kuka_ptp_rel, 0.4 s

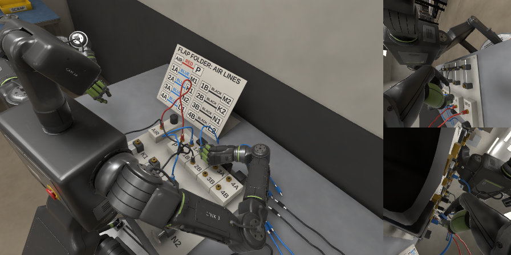R joints 38 48 -43 83 134 -92 -170, 415 -156 88, 25 92 -31, -97 26 0, 0, tips 16 36 124, 16 56 125, 7 45 63, -10 43 56, -22 42 51. L joints 89 87 -82 122 -38 82 52, 292 237 211, 31 -53 -79, 86 50 0, 13, tips 15 -27 124, 15 -67 125, 6 -44 74, -10 -41 66, -21 -39 60. Torso joints 416. Base. Camera -120 -462 826, 58 40 -71, 61 -79 6

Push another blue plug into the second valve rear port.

R: GRIP(0.0)
L: GRIP(12.6)
